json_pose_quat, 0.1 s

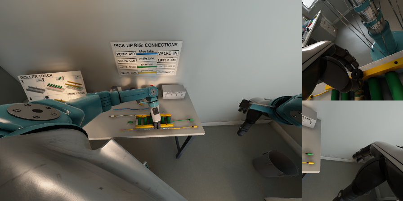R 459 -115 347, 0 0 -100, 100 0 0, 96, tips 15 -12 123, 21 106 124, 4 106 125. L 397 225 70, 0 0 -100, 54 84 0, 28, tips 15 -26 124, 24 -68 125, 7 -69 125. Base. Head 35 47. Camera 102 46 669, 56 39 -73, 57 -82 0
{"right": {"position": [0.459, -0.115, 0.347], "rotation": [0.000, -0.707, -0.707, 0.000], "gripper": 0.096, "thumb": [0.015, -0.012, 0.123], "index": [0.021, 0.106, 0.124], "middle": [0.004, 0.106, 0.125]}, "left": {"position": [0.397, 0.225, 0.070], "rotation": [0.002, -0.282, -0.959, -0.002], "gripper": 0.028, "thumb": [0.015, -0.026, 0.124], "index": [0.024, -0.068, 0.125], "middle": [0.007, -0.069, 0.125]}, "base": [0.000, 0.000, 0.000], "head": [0.613, 0.821]}

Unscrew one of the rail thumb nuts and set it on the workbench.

{"right": {"position": [0.459, -0.114, 0.347]}, "left": {"rotation": [0.002, -0.274, -0.962, -0.002], "gripper": 0.019, "thumb": [0.015, -0.031, 0.124], "index": [0.024, -0.063, 0.125], "middle": [0.007, -0.065, 0.125]}}
